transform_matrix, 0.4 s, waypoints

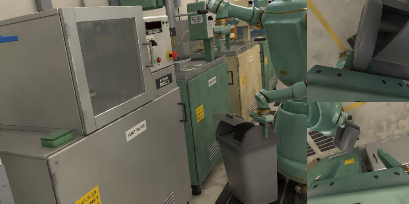R 501 34 959, 0 -1 -100, 77 64 -1, 110. L 337 98 464, 7 3 -100, 2 -100 -3, 22. Camera 1253 1490 1117, -22 -95 -24, -96 26 -14
right matrix: -0.642 0.767 -0.002 0.501 0.767 0.642 -0.015 0.034 -0.010 -0.011 -1.000 0.959; gripper: 0.110
left matrix: 0.998 0.022 0.066 0.337 0.020 -0.999 0.034 0.098 0.067 -0.032 -0.997 0.464; gripper: 0.022

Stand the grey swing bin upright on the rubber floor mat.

right matrix: -0.642 0.767 -0.001 0.501 0.767 0.642 -0.015 0.034 -0.011 -0.011 -1.000 0.959
left matrix: 0.998 0.019 0.052 0.336 0.020 -0.999 -0.030 0.094 0.051 0.031 -0.998 0.473; gripper: 0.000
